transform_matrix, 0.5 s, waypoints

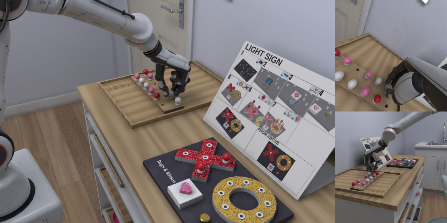R 695 76 54, 0 0 -100, 99 -17 0, 13, tips 21 49 176, 34 82 178, 8 83 178, -14 59 80, -31 59 73. Base. Camera 51 -742 639, 51 67 -54, 79 -61 0
matrix: 0.170 0.985 -0.003 0.695 0.985 -0.170 0.000 0.076 0.000 -0.003 -1.000 0.054; gripper: 0.013; thumb: 0.021 0.049 0.176; index: 0.034 0.082 0.178; middle: 0.008 0.083 0.178; ring: -0.014 0.059 0.080; little: -0.031 0.059 0.073
base: 0.000 0.000 0.000

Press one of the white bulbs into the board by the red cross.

matrix: 0.172 0.985 -0.005 0.695 0.985 -0.172 0.003 0.077 0.002 -0.005 -1.000 0.068; gripper: 0.000; thumb: 0.022 0.068 0.170; index: 0.032 0.072 0.174; middle: 0.009 0.072 0.173; ring: -0.014 0.061 0.079; little: -0.031 0.059 0.072
